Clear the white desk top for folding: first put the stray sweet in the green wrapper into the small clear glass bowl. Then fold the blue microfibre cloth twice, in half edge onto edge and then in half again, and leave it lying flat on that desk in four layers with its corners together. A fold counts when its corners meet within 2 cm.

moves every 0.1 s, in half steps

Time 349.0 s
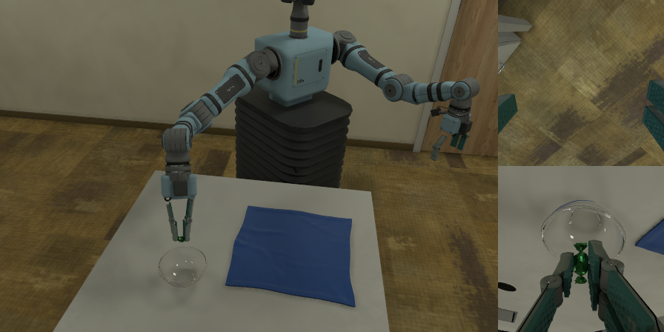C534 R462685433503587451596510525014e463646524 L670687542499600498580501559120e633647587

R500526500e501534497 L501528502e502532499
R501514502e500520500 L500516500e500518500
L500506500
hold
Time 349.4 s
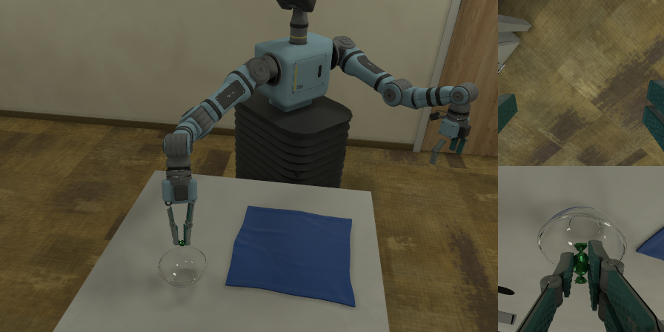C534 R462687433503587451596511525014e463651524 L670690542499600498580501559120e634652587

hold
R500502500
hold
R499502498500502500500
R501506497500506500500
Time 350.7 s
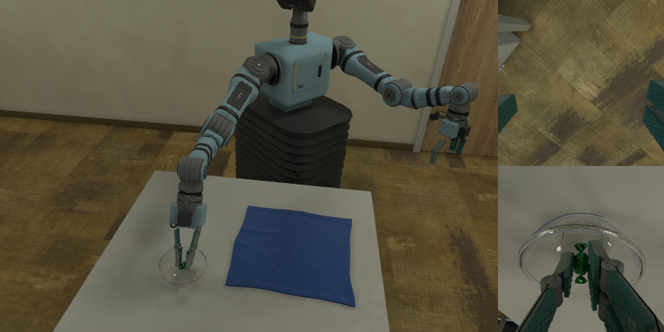C534 R463701426489589455599505487014e480653515 L670690542499600498580501559120e633652587

R503516492498514501500
hold
hold
hold
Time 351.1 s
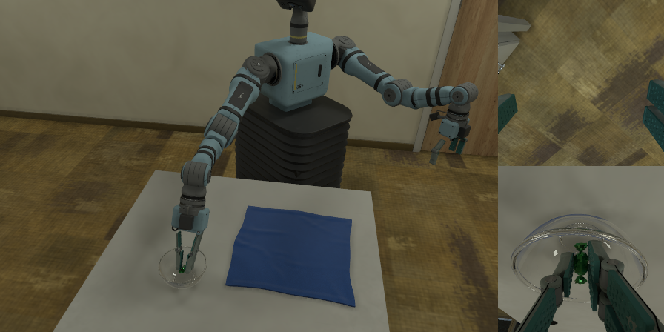C534 R463702425487588455598506482014e482652514 L670690542499600498580501559120e633652587

R500500500500500500514
R500500500500500500511
hold
hold
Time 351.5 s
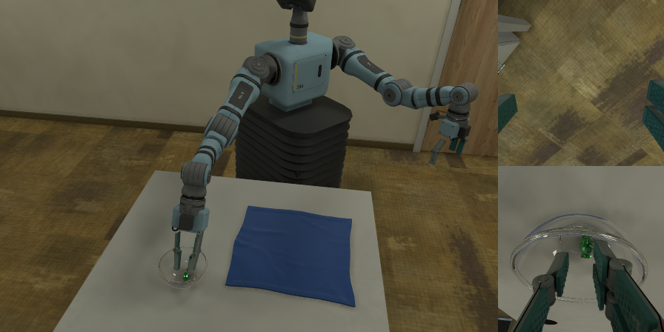C534 R463702425487588455598506483025e483652514 L670690542499600498580501559120e634652587

hold
hold
hold
R500490504
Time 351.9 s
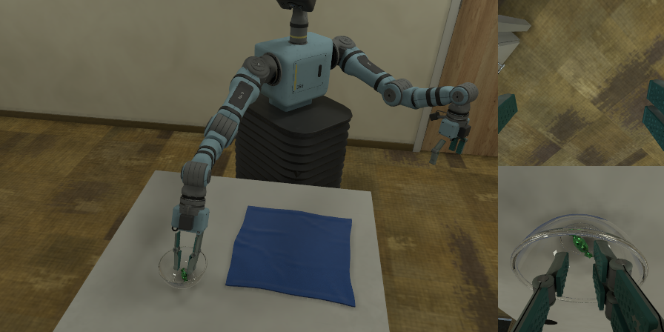C534 R463702425487588455598506482025e483652514 L670690542499600498580501559120e634652587

R501476511
R503460521501500497500
R510448529
R524444531504500498500
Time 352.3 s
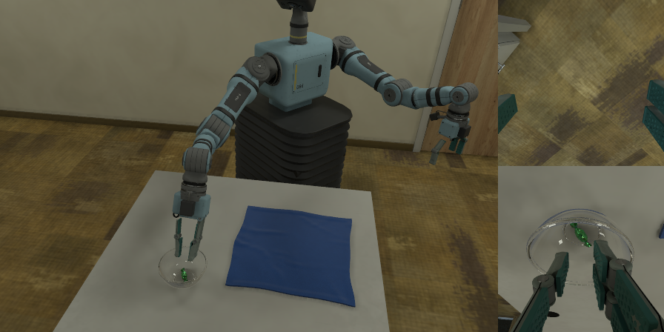C534 R465693430487588455598505482025e476655518 L670690542499600499580501559120e634652587

R540450527505500497500
R559468520506500495500
R577484516508500494503
R589496519510500493500
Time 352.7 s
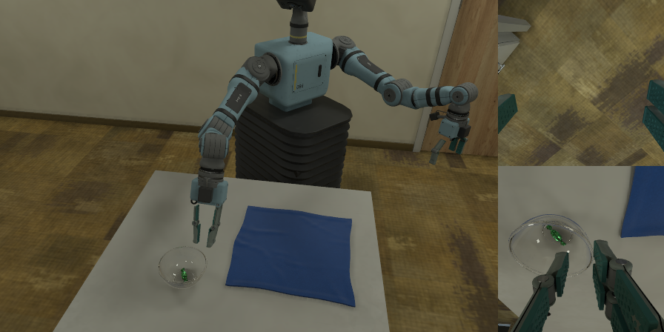C534 R478687434489590459598503482028e478657517 L670690542499600499580501559120e634652587

R596502524510500493507
R601506533510498493500
R603510539509498491504
R605514538509500491500
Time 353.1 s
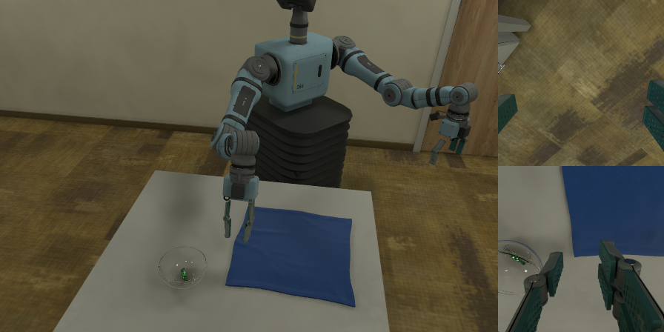C534 R499688441493593463598500482037e487662516 L670690542499600499580501559120e633652587

R604516536509500491504
R603514534511500490500
R600512531511498490500
R599510534509498491500
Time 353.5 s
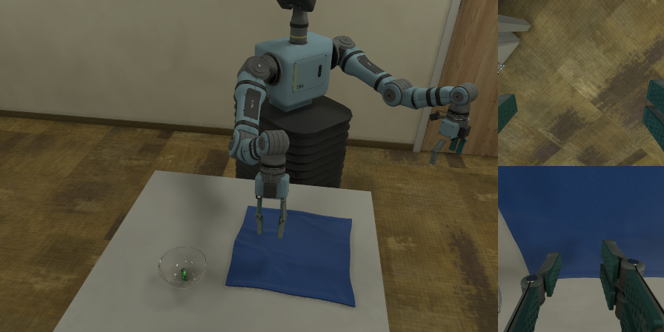C534 R521692448499595469598495482041e500667516 L670690542499600499580501559120e633652587

R600510540508498489503
R602512541507500488500
R606516540507500488500
R607516537507498492500
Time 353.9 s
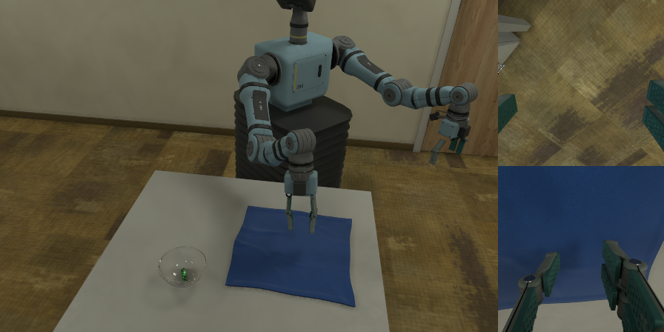C534 R542695456506596474598489482044e514671518 L670690542499600499580501559120e633652587

R605514533506498495500
R601514533509500500500
R594514534509502505500
R589512532509502509500
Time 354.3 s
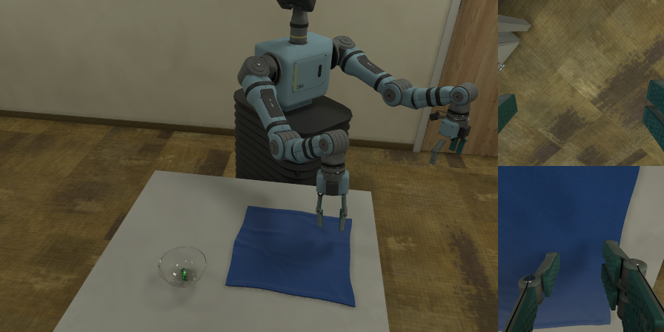C534 R563698463503598480598493481044e532669523 L670690542499600498580501559120e633652587

R578512527509500509500
R561520521508500507500
R540530514505500506500
R522538505504502505500
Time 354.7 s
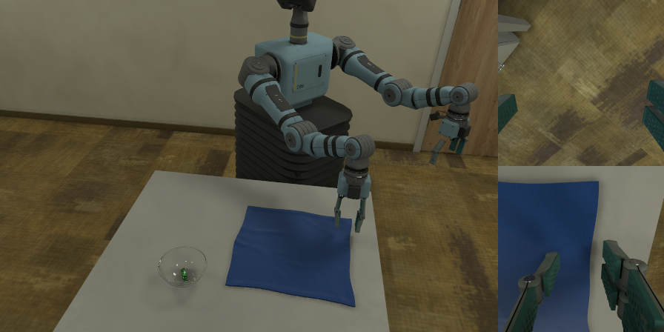C534 R575704467496599486598501480044e544663525 L670690542499600498580501559120e633652587

R509538500504502503500
R502530499
R499518498500500500500
hold
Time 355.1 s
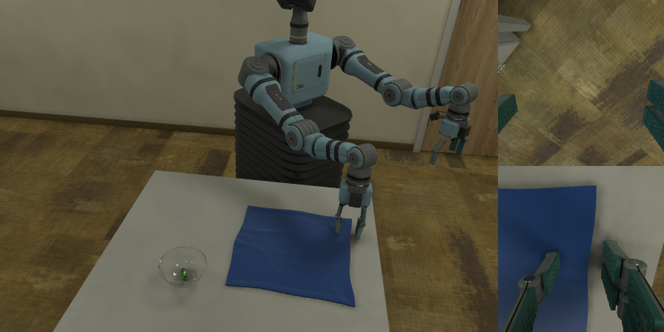C534 R575709467495599488598503479044e545662526 L670690542499600498580501559120e633652587

hold
hold
hold
R500502500
R500504500
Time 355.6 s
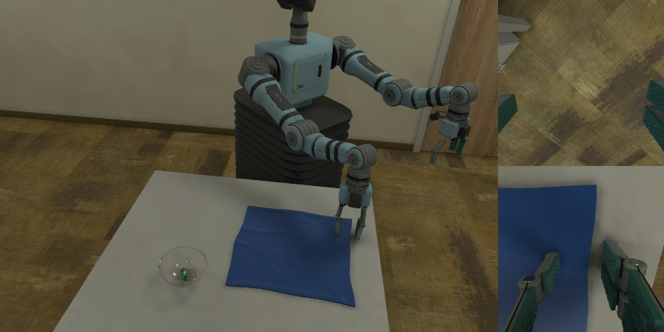C534 R575710467495599488598502479044e545662525 L670690542499600498580502559120e634652587

R500504500
R499504498
R499506498
hold
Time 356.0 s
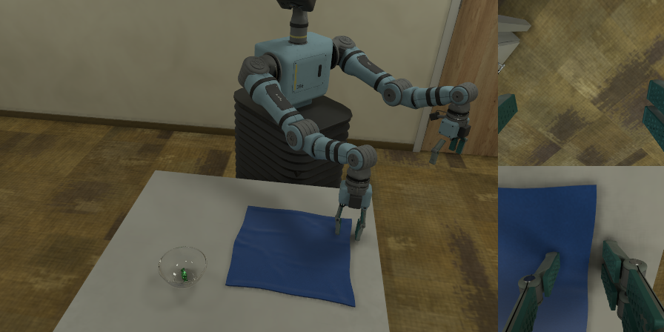C534 R575710467495599488598502479044e545661525 L670690542499600498580502559120e634652587

R497506499500500500491
R496506500
R492506502501500502483
R490506503
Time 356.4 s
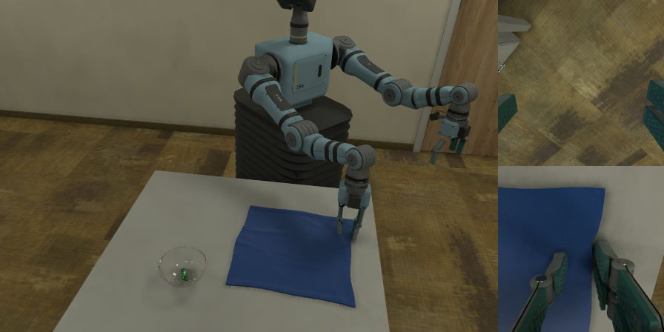C534 R575710467495599488598502479026e544662525 L670690542499600498580502559120e634652587

R489506501500500500490
R489506501
R490506503501500502490
R490506503501500502500
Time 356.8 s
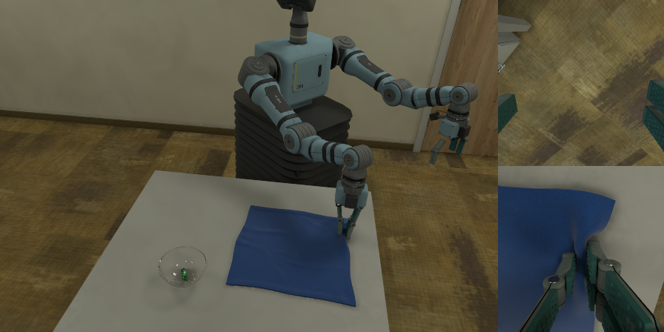C534 R573710467495599488598502479009e543664526 L670690542499600498580502559120e634652587

R492506502500500500495
R489506501
hold
hold
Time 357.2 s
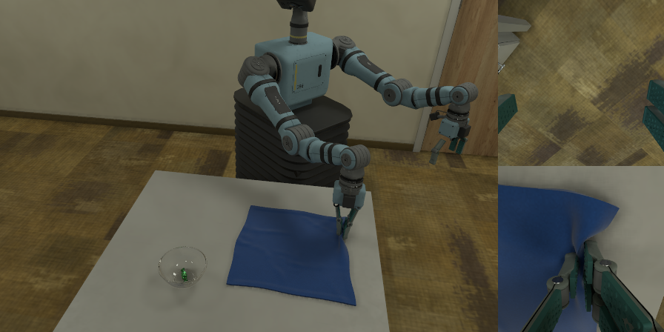C534 R571710467496599487598502479005e542666526 L670690542499600498580502559120e634652587

hold
R498506501501500502490
hold
hold
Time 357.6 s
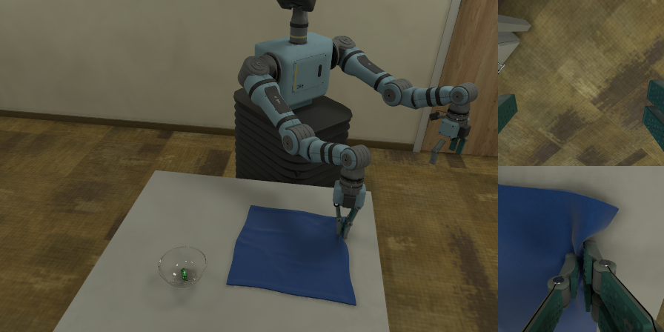C534 R571710467495599487598502479004e542666526 L670690542499600498580502559120e634652587

hold
hold
R496498500498500496500
R490492503497500490500
R482482504494498483500
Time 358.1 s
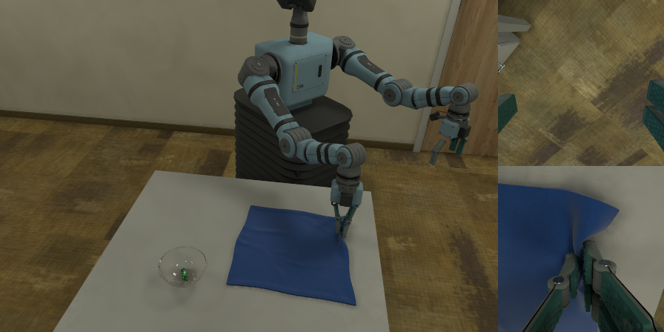C534 R570709467500599485598497479004e540669527 L670690542499600499580502559120e634652587

R478472504493498477500
R471462505493498472500
R467456505491498469500
R460452509493496468500
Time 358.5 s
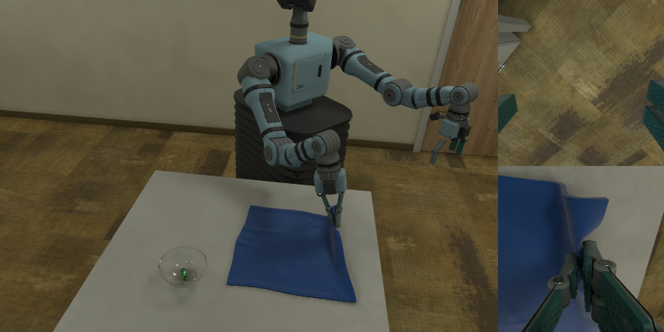C534 R565700468521595477595475482004e528678527 L670690542499600499580502559120e634652587

R453450514499496470500
R443446515502496472500
R435450512507496479500
R429458510509496487500
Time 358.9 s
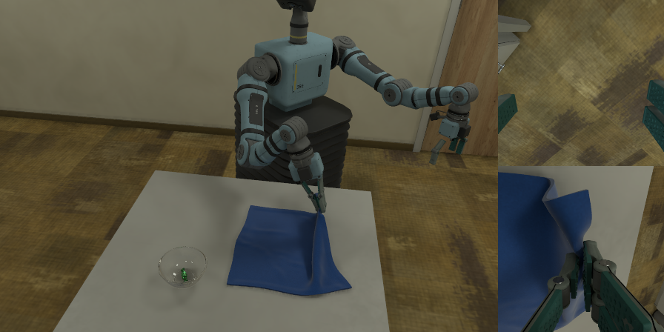C534 R552689471538590478590459484004e506678523 L670690542499600499580502559120e634652587

R426468512508498494500
R421476516508498503500
R418484518506500508500
R418496515506500513500
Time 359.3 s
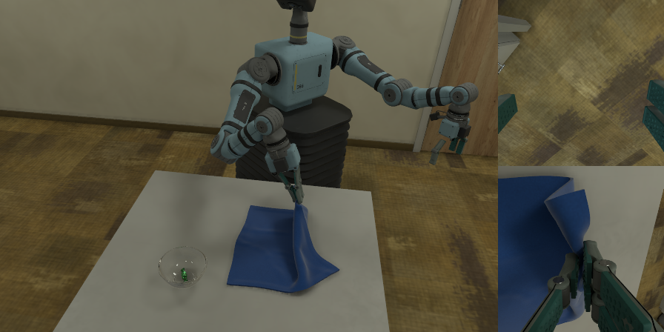C534 R536685475536592481591461483004e486671521 L670690542499600499580502559120e634652587

R421510516507500514500
R430528512508500516500
R440542509508500516500
R451548508508500516500
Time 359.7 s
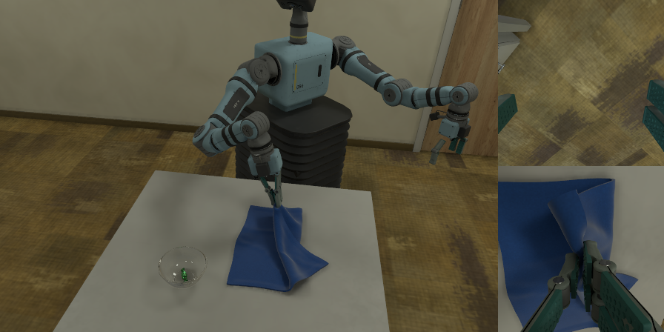C534 R522692477526596486594472481004e472666525 L670690542499600498580502559120e634652587

R456550510507500514500
R460552509507502514500
R461550508506502513500
R467542505505500511500
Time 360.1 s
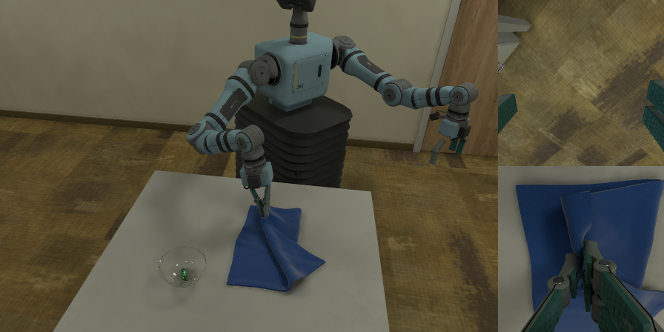C534 R514703479517598490596481479004e467667529 L670690542499600498580502559120e634652587

R472532502504500509500
R481522502504500507500
R489512501503500505500
R496506502
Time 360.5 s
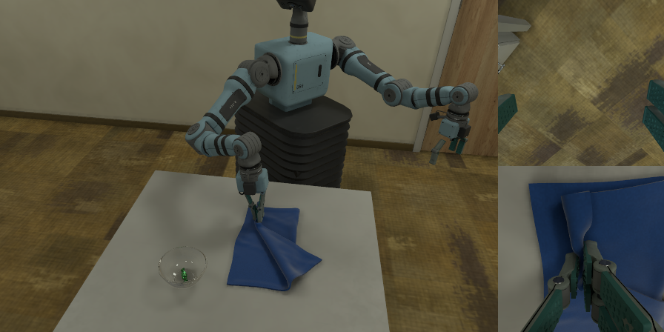C534 R510707479514599493597485479004e466668530 L670690542499600498580502559120e634652587

hold
hold
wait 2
R500500500501500502516
hold
